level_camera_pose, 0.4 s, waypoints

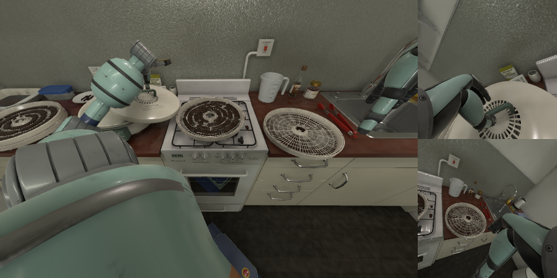R 286 146 206, 0 100 0, 71 0 70, 96, tips 15 -12 123, 21 106 124, 4 106 125, -13 107 122. L -299 289 627, -22 96 20, 58 29 -76, 33, tips 15 -23 124, 21 -71 125, 4 -71 125, -12 -72 122. Camera 1376, -1 72 69, 100 1 0
R572536301500600500571500570096t500500500i500500500m500500500r500500500 L425572407478596520558529424033t500500500i500500500m500500500r500500500

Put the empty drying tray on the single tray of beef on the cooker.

L423581409478595520558529424033i500501500
